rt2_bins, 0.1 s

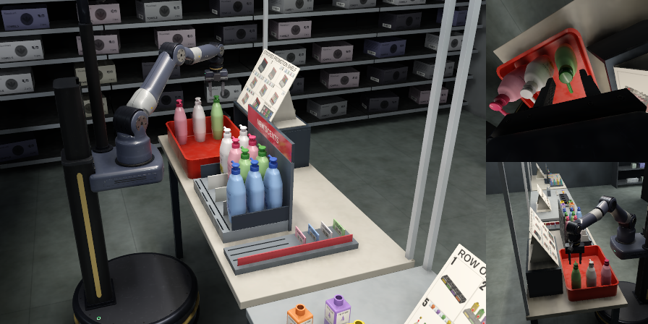R 540 413 1028, 0 1 -100, 99 -14 0, 50. Base. Camera -111 -1963 1799, 29 86 -43, 95 -32 -1

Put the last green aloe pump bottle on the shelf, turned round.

0 128 128 120 128 128 128 139 128 128 128
